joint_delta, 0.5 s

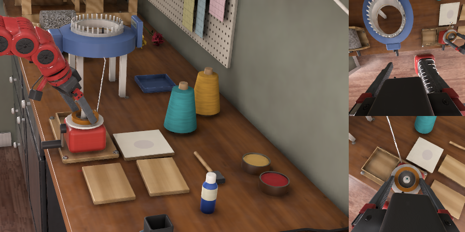R joints 6 7 -28 21 -41 -27 -25, 645 47 111, 45 21 -87, 42 -91 -1, 70. L joints 72 38 -31 5 23 -39 -2, 609 373 403, 0 0 -100, 0 -100 0, 80. Torso joints 854. Camera 386 -1282 756, 33 84 -43, 94 -33 7

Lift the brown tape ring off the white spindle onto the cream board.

R456511493522470470487486
